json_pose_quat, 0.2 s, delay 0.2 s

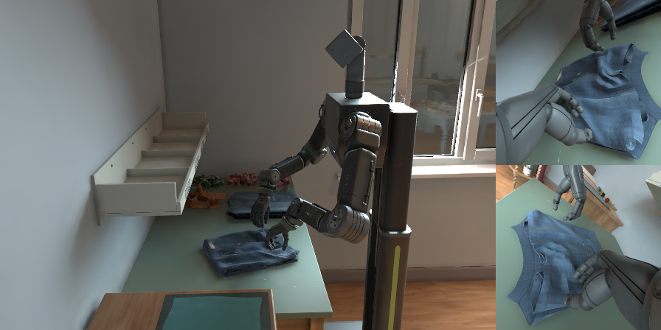R 376 -112 66, 0 1 -100, 45 89 0, 29, tips 13 16 105, 17 58 105, 3 59 105, -11 58 102, -23 61 92. L 329 89 66, -1 0 -100, -89 46 0, 29, tips 13 -17 105, 17 -59 105, 4 -59 105, -10 -58 102, -23 -54 92. Base. Camera 433 1552 867, 0 -95 -31, -100 1 -2
{"right": {"position": [0.376, -0.112, 0.066], "rotation": [0.002, -0.233, -0.972, -0.002], "gripper": 0.029, "thumb": [0.013, 0.016, 0.105], "index": [0.017, 0.058, 0.105], "middle": [0.003, 0.059, 0.105], "ring": [-0.011, 0.058, 0.102], "little": [-0.023, 0.061, 0.092]}, "left": {"position": [0.329, 0.089, 0.066], "rotation": [0.004, 0.518, -0.855, 0.000], "gripper": 0.029, "thumb": [0.013, -0.017, 0.105], "index": [0.017, -0.059, 0.105], "middle": [0.004, -0.059, 0.105], "ring": [-0.010, -0.058, 0.102], "little": [-0.023, -0.054, 0.092]}, "base": [0.000, 0.000, 0.000]}

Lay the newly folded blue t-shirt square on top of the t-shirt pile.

{"right": {"position": [0.374, -0.113, 0.025], "rotation": [0.002, -0.226, -0.974, -0.002], "gripper": 0.015, "thumb": [0.013, 0.024, 0.105], "index": [0.017, 0.051, 0.105], "middle": [0.003, 0.051, 0.105], "ring": [-0.011, 0.052, 0.102], "little": [-0.023, 0.053, 0.092]}, "left": {"position": [0.322, 0.087, 0.025], "rotation": [0.003, 0.531, -0.847, -0.001], "gripper": 0.015, "thumb": [0.013, -0.025, 0.105], "index": [0.017, -0.051, 0.105], "middle": [0.004, -0.051, 0.105], "ring": [-0.010, -0.050, 0.102], "little": [-0.024, -0.045, 0.092]}}
